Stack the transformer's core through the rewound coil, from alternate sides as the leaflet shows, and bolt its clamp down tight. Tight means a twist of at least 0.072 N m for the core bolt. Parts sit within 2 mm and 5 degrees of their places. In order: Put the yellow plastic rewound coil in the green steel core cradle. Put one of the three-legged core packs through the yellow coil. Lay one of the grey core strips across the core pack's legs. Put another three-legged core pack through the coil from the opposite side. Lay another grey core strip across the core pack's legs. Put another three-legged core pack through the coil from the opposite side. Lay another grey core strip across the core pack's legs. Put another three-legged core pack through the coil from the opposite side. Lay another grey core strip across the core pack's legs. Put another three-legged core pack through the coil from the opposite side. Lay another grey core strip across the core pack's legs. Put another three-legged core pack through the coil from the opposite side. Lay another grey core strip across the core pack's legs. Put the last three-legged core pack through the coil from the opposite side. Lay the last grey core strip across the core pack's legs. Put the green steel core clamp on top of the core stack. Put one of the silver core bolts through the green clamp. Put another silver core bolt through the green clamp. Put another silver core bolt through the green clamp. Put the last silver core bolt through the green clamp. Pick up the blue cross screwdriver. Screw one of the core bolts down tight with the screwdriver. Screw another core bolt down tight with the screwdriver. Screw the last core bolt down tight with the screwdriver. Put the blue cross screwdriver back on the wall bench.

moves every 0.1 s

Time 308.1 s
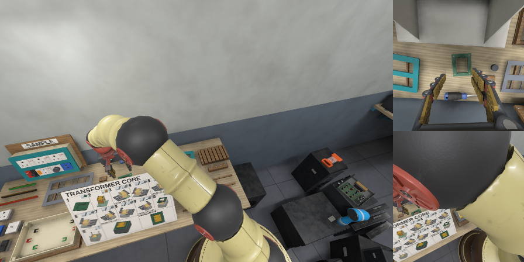C549 R400701353500600499407500464070e473570304

R490536491500499501500
R495532494
R500526497
R502518499
R502511499
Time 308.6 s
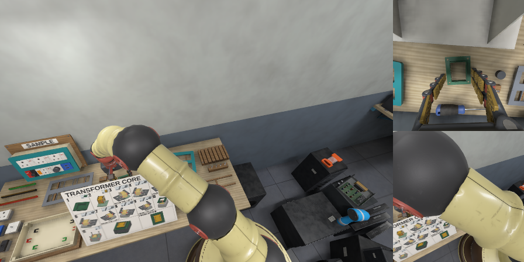C549 R398715351500600499407499463070e468579306

R501506499
R502503498
R501500499
R501499499
hold
hold
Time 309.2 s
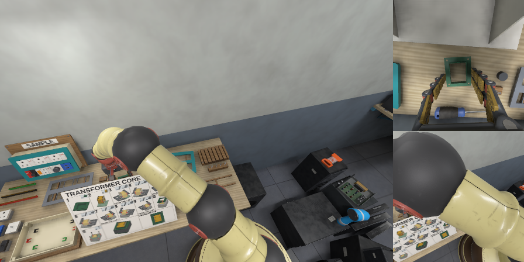C549 R398717350499600499407499463070e467581306

R502501499501500500494
R502503499
R502505498
R502505498500499500505
R502505498
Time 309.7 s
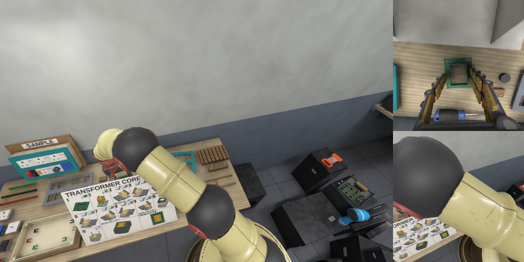C549 R399720350500600500407500463064e466582306

R501503499
R501501499
R501500499
R502500499
hold
